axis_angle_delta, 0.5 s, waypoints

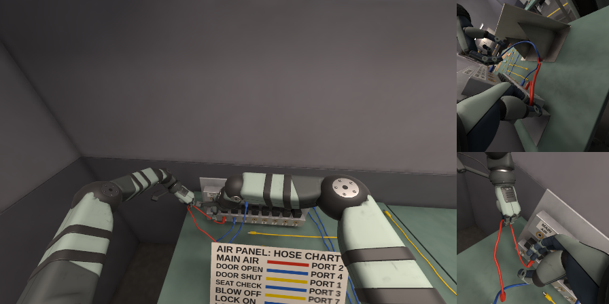R 491 107 1043, -23 25 -94, 97 14 -20, 27, tips 13 19 104, 20 59 105, 6 59 105, -8 34 55. L 568 247 957, 9 -3 -100, 26 97 0, 0, tips 11 -38 105, 13 -46 106, 5 -38 55, -8 -36 48. Base. Camera 144 10 1598, 81 9 -58, 11 -99 0

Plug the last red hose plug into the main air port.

right position: -2.2 2.8 -9.0; rotation: 0.15 0.54 -0.83 23.1; gripper: 2.7; thumb: 0.0 0.0 0.0; index: 0.0 0.0 0.0; middle: 0.0 -0.1 -0.1; ring: 0.0 0.0 -0.1
left position: 0.0 0.1 0.1; rotation: -0.66 -0.40 0.63 0.1; thumb: 0.1 -1.0 -0.3; index: 0.2 1.1 -0.3; middle: 0.0 0.0 0.0; ring: 0.0 0.0 0.0
base: 0.0 0.0 0.0
